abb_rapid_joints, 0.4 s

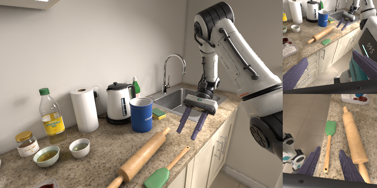R joints 158 35 89 115 47 84 -173, 177 -473 98, 51 51 -69, 71 -71 0, 53. L joints 67 47 -20 120 -55 88 3, 314 86 315, -8 -84 -53, -96 -8 26, 128. Torso joints 365. Camera 338 19 464, 3 -93 -35, -100 -2 -4
T_ROB_R: MoveAbsJ [157.7,34.7,89.4,114.5,47.5,83.6,-172.8], vmax, fine, tool0;
T_ROB_R: g_MoveTo 53.2;
T_ROB_L: MoveAbsJ [66.6,46.9,-19.6,120.2,-54.6,87.9,3.3], vmax, fine, tool0;
T_ROB_L: g_MoveTo 128.0;
Set_torso [364.5];

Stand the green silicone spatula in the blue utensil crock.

T_ROB_R: MoveAbsJ [159.5,35.3,90.2,114.9,46.3,80.9,-172.6], vmax, fine, tool0;
T_ROB_L: MoveAbsJ [66.8,46.9,-19.6,120.2,-54.6,87.9,3.4], vmax, fine, tool0;
